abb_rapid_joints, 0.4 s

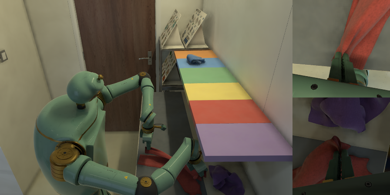R joints 90 19 -84 75 94 -86 59, 640 -72 920, 34 14 -93, 38 -93 0, 4. L joints 114 33 -113 125 115 -84 106, 381 118 919, 0 1 -100, -13 -99 -1, 3. Torso joints 287. Base. Camera 420 -819 1767, -4 87 -49, 100 3 -3
T_ROB_R: MoveAbsJ [89.9,19.5,-84.1,74.5,93.8,-85.9,59.1], vmax, fine, tool0;
T_ROB_R: g_MoveTo 3.9;
T_ROB_L: MoveAbsJ [113.6,32.9,-113.2,125.1,115.5,-84.3,106.2], vmax, fine, tool0;
T_ROB_L: g_MoveTo 3.1;
Set_torso [287.3];
Set_base [0.0,0.0,0.0];

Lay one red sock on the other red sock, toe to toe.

T_ROB_R: MoveAbsJ [89.5,17.5,-85.4,67.7,104.3,-94.5,56.7], vmax, fine, tool0;
T_ROB_R: g_MoveTo 2.8;
T_ROB_L: MoveAbsJ [110.1,28.9,-114.5,126.0,109.8,-81.8,111.5], vmax, fine, tool0;
T_ROB_L: g_MoveTo 2.5;
Set_base [-0.2,-0.2,0.0];
